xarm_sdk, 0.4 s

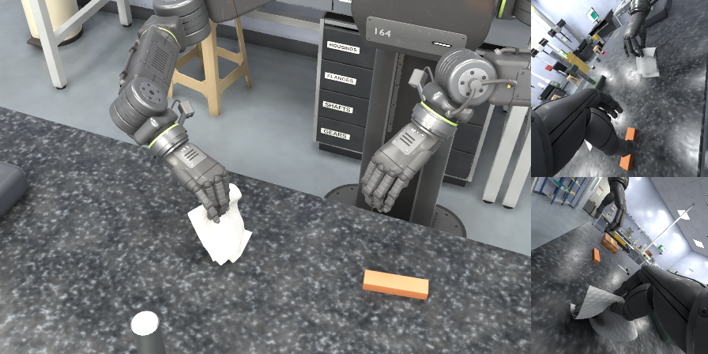R 621 -190 94, 10 31 -95, 28 90 33, 0, tips 11 32 104, 19 42 105, 2 41 106, -11 38 102, -23 69 92. L 539 54 148, 0 0 -100, -81 59 0, 49, tips 13 -8 104, 18 -70 105, 3 -70 105, -10 -70 102, -23 -72 92. Camera 1239 143 836, -66 -27 -70, -38 93 0
right.set_servo_cartesian([620.5, -189.6, 93.7, 161.0, 0.1, 162.8])
right.set_gripper_position(0)
right.move_thumb(11.4, 32.1, 104.2)
right.move_index(19.2, 41.8, 105.4)
right.move_middle(1.6, 41.3, 105.7)
right.move_ring(-10.6, 38.2, 102.4)
right.move_little(-23.3, 69.2, 91.9)
left.set_servo_cartesian([538.6, 53.8, 147.8, 179.9, 0.3, -126.1])
left.set_gripper_position(517)
left.move_thumb(12.8, -8.4, 104.4)
left.move_index(18.0, -70.1, 105.0)
left.move_middle(3.4, -70.0, 105.5)
left.move_ring(-10.5, -70.1, 102.4)
left.move_little(-23.3, -71.8, 91.7)

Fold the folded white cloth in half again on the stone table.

right.set_servo_cartesian([629.7, -141.7, 110.0, 169.4, -0.3, 164.6])
right.move_thumb(15.6, 55.9, 93.2)
right.move_index(15.7, 27.5, 98.4)
right.move_middle(4.4, 33.6, 102.0)
right.move_ring(-10.6, 38.4, 102.4)
left.set_servo_cartesian([539.3, 54.2, 147.5, 179.9, 0.2, -126.1])
left.set_gripper_position(521)
left.move_thumb(12.9, -8.5, 104.4)
left.move_middle(3.4, -70.2, 105.5)
left.move_ring(-10.5, -70.3, 102.4)
left.move_little(-23.5, -71.9, 92.1)
